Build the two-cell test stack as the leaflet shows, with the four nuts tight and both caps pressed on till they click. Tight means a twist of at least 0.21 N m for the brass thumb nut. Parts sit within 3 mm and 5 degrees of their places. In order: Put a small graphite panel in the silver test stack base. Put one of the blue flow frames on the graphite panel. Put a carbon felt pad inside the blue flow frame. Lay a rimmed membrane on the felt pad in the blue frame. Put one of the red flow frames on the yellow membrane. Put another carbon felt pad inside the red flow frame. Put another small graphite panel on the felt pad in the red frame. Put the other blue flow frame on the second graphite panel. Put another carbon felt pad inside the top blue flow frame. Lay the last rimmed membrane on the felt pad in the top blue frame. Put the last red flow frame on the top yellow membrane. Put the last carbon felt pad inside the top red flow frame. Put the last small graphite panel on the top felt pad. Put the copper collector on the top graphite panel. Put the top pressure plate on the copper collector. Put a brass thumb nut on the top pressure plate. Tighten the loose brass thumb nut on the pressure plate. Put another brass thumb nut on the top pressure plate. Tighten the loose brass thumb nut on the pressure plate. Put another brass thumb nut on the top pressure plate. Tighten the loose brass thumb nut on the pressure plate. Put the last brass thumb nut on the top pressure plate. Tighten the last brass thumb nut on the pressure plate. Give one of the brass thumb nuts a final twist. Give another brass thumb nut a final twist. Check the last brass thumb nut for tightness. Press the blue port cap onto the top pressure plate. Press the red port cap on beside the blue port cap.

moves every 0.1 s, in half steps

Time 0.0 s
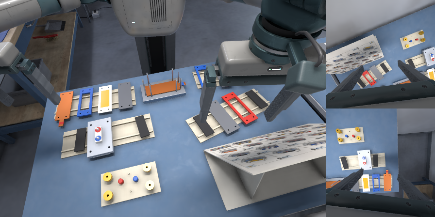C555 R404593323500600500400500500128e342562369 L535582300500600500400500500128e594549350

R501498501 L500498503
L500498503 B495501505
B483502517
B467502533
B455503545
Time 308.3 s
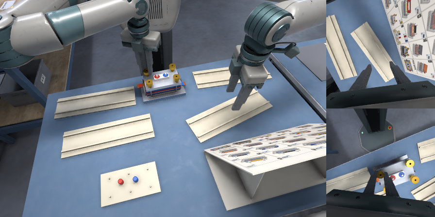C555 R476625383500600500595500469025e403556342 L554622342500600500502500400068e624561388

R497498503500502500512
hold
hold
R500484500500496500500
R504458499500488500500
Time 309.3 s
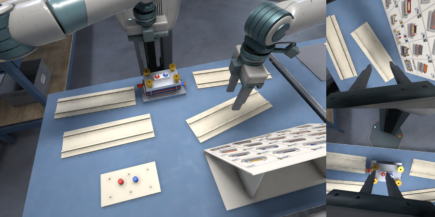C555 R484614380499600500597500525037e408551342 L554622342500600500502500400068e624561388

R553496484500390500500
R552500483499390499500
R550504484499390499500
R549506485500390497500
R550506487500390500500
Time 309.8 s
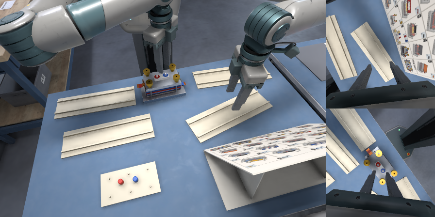C555 R496615377500600500548500588037e419555342 L554622342500600500502500400068e624561388

R552508488500390500500
R552512486500392500500
R546518485499402499500
R537526488499420499500
R524524494499446499500
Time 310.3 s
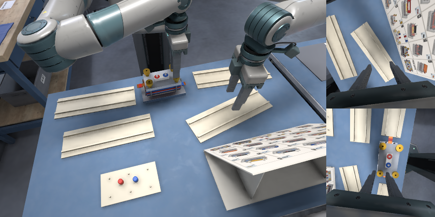C555 R506619374499600500478500598037e428560342 L554622342500600500502500400068e624561388

R511516498499470499500
hold
R499500501
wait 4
R499500501
hold
hold
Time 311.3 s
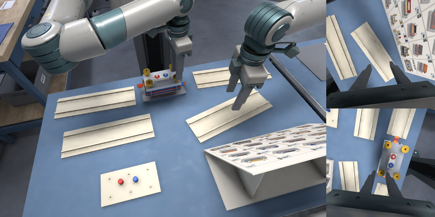C555 R507620373500600500470500595037e429562342 L554622342500600500502500400068e624561388

R497510503
R497520506
R495528507
R495528507500508500494
R497518506501546499500
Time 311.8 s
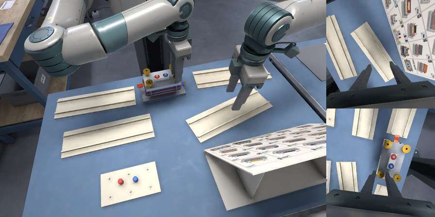C555 R507624374499600500471500596031e429565342 L554622342500600500502500400068e624561388

R497508503501590499494
R497502503500622500500
R496500504500636500494
R496500504500640500500
R496500504500640500500
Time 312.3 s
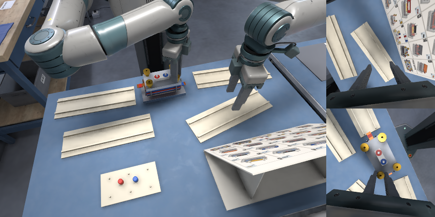C555 R507626374500600500550500587027e428566342 L554622342500600500502500400068e624561388

R497500503500642500500
R499500501500640500500
R497500500500612500500
R497500500500566500500
R496500498
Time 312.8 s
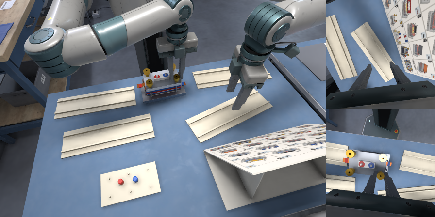C555 R507626374500600501599500517027e428565342 L554622342500600500502500400068e624561388

hold
hold
R494500500499502501515
R494500500499502501510
R497498500
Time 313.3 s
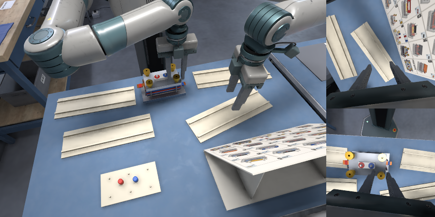C555 R506626374500600500599500513042e428565342 L554622342500600500502500400068e624561388

hold
hold
R500498503500500500505
hold
hold
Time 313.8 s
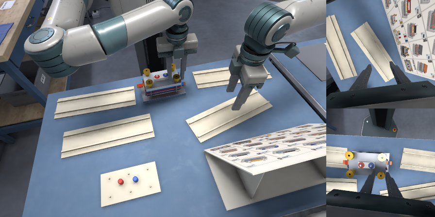C555 R506626374500600500599500513037e429565342 L554622342500600500502500400068e624561388

R497498503
R497482500
R495456494
R486440470
R474442435500500500503
